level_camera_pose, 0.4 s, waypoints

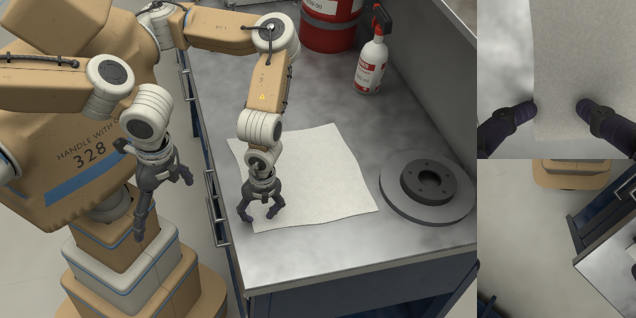R -135 724 514, 0 100 0, 54 0 84, 126, tips 0 -74 146, 0 74 147. L 54 986 669, 0 100 0, 98 0 21, 32, tips 0 25 146, 0 -24 147. Camera 1883, 0 76 66, 100 0 0
R466681378500600500554500584126t500500500i500500500 L513746417500600500598500521032t500500500i500500500

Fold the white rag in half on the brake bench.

L513747417500600500598500521027t500495500i500505500
